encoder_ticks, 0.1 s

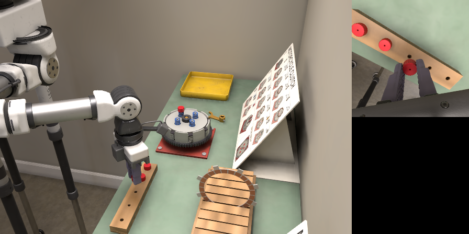R joints 89 97 -91 123 -85 86 -11, 600 -183 78, 0 0 -100, 71 -71 0, 20. Torso joints 643. Base. Camera 895 -813 685, -23 82 -53, 97 25 -3
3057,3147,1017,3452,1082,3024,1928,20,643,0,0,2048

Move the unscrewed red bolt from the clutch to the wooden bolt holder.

3058,3144,1012,3453,1079,3021,1938,0,643,0,0,2048
